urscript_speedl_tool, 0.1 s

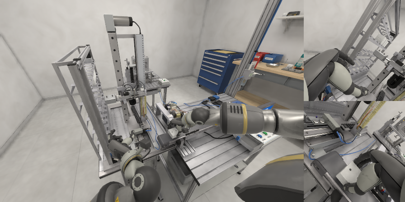R 123 472 408, -6 100 -3, -61 -2 79, 43, tips 13 12 104, 19 69 105, 5 66 105, -9 36 47, -18 35 43. L -111 326 282, -1 23 97, 100 8 -1, 41, tips 12 -3 104, 12 -76 105, 5 -37 62, -9 -34 55, -18 -32 50. Head -23 33. Camera 550, 0 55 84, 100 0 0

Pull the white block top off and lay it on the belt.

speedl(in_tool([-0.004, 0.003, 0.024, 0.00, 0.00, 0.00]), a=5) # right
rq_move(166) # right
set_thumb([0.000, 0.000, 0.000]) # right
set_index([0.000, 0.000, 0.000]) # right
set_middle([0.000, 0.000, 0.000]) # right
set_ring([0.000, 0.000, 0.000]) # right
set_little([0.000, 0.000, 0.000]) # right
speedl(in_tool([0.000, 0.000, 0.000, 0.00, 0.00, 0.00]), a=5) # left
rq_move(125) # left
set_thumb([0.000, 0.000, 0.000]) # left
set_index([0.000, 0.000, 0.000]) # left
set_middle([0.000, 0.000, 0.000]) # left
set_ring([0.000, 0.000, 0.000]) # left
set_little([0.000, 0.000, 0.000]) # left
set_head([0.00, 0.00])
